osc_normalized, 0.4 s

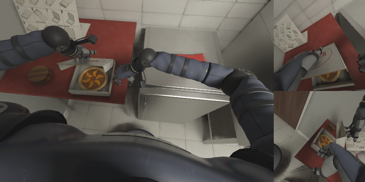R 393 127 951, 1 1 -100, -13 99 1, 40, tips 15 19 125, 21 74 126, 4 74 125, -13 75 122, -28 77 110. L 412 311 1031, -24 -9 -97, -90 -36 26, 0, tips 64 -95 80, 23 -80 105, 5 -84 111, -13 -78 106, -32 -69 91. Base. Head 11 66. Camera 109 8 1524, 40 8 -91, 18 -98 0

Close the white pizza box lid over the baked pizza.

[0.003, -0.001, -0.002, 0.000, 0.000, 0.000, 0.18, 0.000, 0.000, 0.000, 0.000, 0.000, 0.000, 0.000, 0.000, 0.000, 0.000, 0.000, 0.000, 0.000, 0.000, 0.000, -0.153, -0.018, -0.204, 0.000, 0.000, 0.000, 1.00, 0.000, 0.000, 0.000, 0.000, 0.000, 0.000, 0.000, 0.000, 0.000, 0.000, -0.007, 0.000, 0.000, 0.000, 0.000, 0.000, 0.000, 0.000, 0.000, 0.000]
